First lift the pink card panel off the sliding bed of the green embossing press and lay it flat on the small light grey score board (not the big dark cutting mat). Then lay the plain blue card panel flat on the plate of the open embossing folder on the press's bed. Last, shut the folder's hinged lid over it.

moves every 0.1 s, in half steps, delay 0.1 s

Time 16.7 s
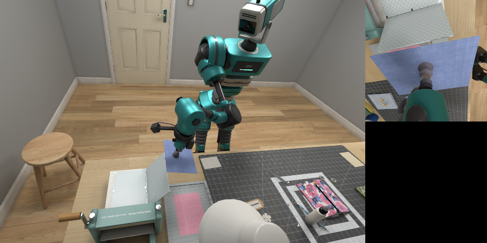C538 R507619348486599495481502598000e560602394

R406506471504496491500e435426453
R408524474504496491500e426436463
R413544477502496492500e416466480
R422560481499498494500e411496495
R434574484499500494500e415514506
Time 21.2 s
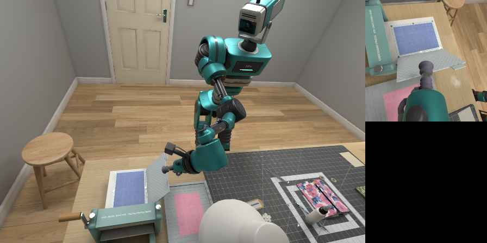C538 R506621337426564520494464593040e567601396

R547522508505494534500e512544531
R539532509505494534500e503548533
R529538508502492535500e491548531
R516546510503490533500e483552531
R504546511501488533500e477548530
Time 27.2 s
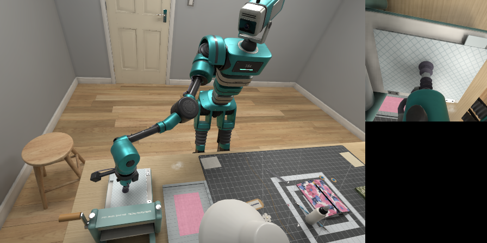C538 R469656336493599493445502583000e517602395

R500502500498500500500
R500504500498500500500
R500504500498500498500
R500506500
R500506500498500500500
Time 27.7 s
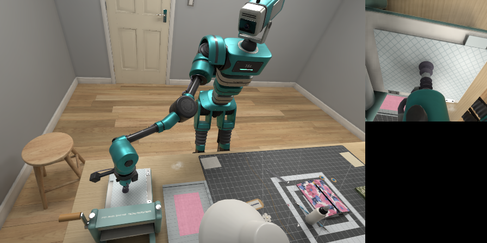C538 R469656335495600492445504583000e516601396

hold
hold
R500504502498500502530
hold
hold
hold
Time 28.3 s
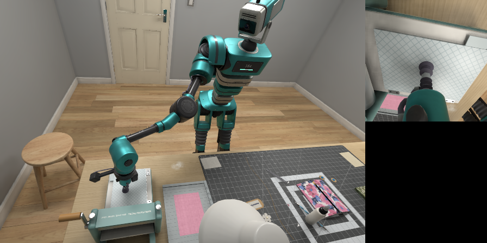C538 R469656335496600491445505583040e517602396

hold
R498502500
R498496500
R500482500
R500466500
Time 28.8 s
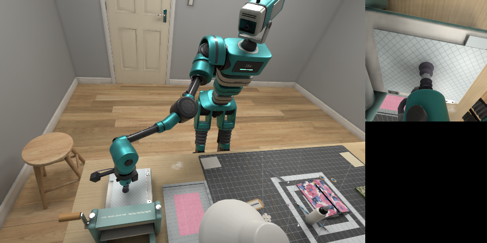C538 R469656336495599491445505583040e518602395

R498448500502500500500
R496434499
R498420498
R502418500
R502422502
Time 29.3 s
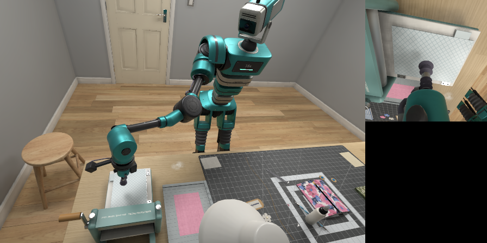C538 R469638335495599491445504583040e522596391

R500434502e502480490
R500450500e499486494
R500468500e499490496
R500486500e500494500
hold
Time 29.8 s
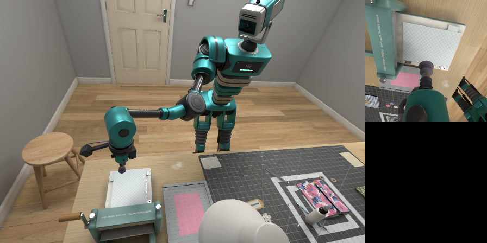C538 R469624336495600492445504583040e522593389

hold
hold
R500500500498500500500
hold
hold
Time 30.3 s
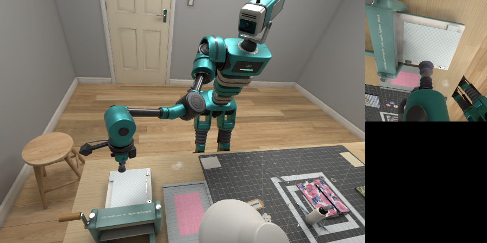C538 R469624336495599491445505583040e522593390

hold
hold
hold
hold
hold
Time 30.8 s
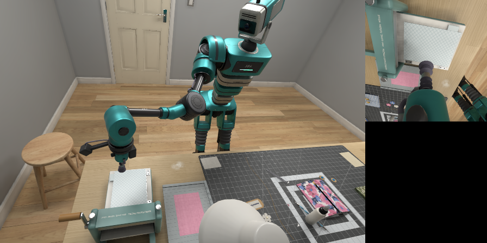C538 R469624336495599491445505583040e522593390

hold
hold
hold
hold
hold
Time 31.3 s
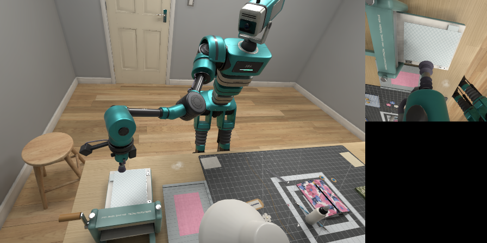C538 R469624336495599491445505583040e522593390

done
